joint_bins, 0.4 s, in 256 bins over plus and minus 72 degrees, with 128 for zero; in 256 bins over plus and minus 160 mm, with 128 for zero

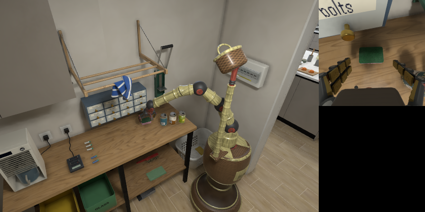R joints -50 27 16 79 -34 48 80, 592 484 973, 47 -8 -88, -17 -99 0, 126. Torso joints 140. Camera -699 1149 2130, 70 -43 -57, -53 -85 0

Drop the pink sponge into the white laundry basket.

128 129 128 127 128 128 128 243 128
